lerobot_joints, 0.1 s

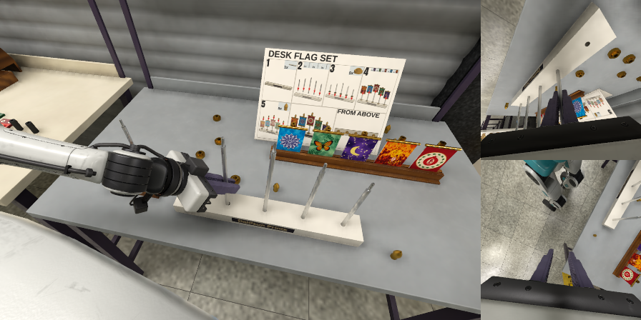R joints 135 81 -99 122 -64 115 -73, 300 -361 338, 0 1 -100, 87 50 0, 38. L joints 79 76 -110 138 23 -41 61, 424 189 106, 61 -36 -70, 51 86 0, 9. Torso joints 350. Base. Head 25 48. Camera 142 33 557, 61 28 -74, 42 -91 0
{"right_j1.pos": 134.7, "right_j2.pos": 80.6, "right_j3.pos": -99.3, "right_j4.pos": 121.6, "right_j5.pos": -63.8, "right_j6.pos": 114.9, "right_j7.pos": -73.3, "right_grip.pos": 30, "left_j1.pos": 78.5, "left_j2.pos": 75.6, "left_j3.pos": -110.1, "left_j4.pos": 138.4, "left_j5.pos": 23.3, "left_j6.pos": -40.8, "left_j7.pos": 60.6, "left_grip.pos": 7, "t1.pos": 350.0, "forward.pos": 0.0, "left.pos": 0.0, "turn_left.pos": 0.0, "pan.pos": 25.0, "tilt.pos": 47.9}

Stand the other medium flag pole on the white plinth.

{"right_j1.pos": 134.7, "right_j2.pos": 80.5, "right_j3.pos": -99.3, "right_j4.pos": 121.5, "right_j5.pos": -63.8, "right_j6.pos": 114.9, "right_j7.pos": -73.3, "right_grip.pos": 30, "left_j1.pos": 78.1, "left_j2.pos": 75.3, "left_j3.pos": -110.1, "left_j4.pos": 137.9, "left_j5.pos": 22.8, "left_j6.pos": -40.5, "left_j7.pos": 60.8, "left_grip.pos": 0, "t1.pos": 349.9, "forward.pos": 0.0, "left.pos": 0.0, "turn_left.pos": 0.0, "pan.pos": 24.8, "tilt.pos": 47.8}
